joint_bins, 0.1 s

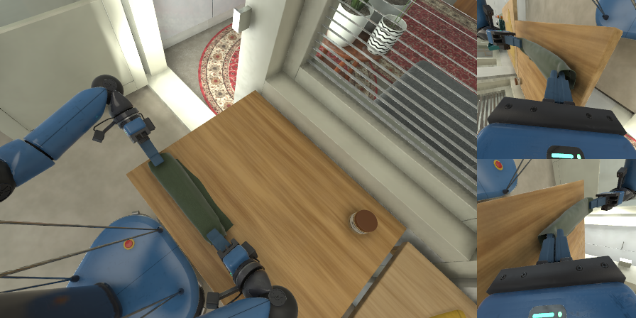R joints 21 -10 98 55 -107 -13, 349 -134 41, 0 84 -54, 1 54 84, 6. L joints 22 -9 97 55 -107 -14, 354 137 38, 0 -84 -54, 0 54 -84, 2. Torso joints 688. Base. Camera 293 -200 679, 35 27 -90, 76 -65 9

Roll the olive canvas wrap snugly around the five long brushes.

127 128 128 128 128 129 14 128 128 129 128 128 129 1 128 128 128 128
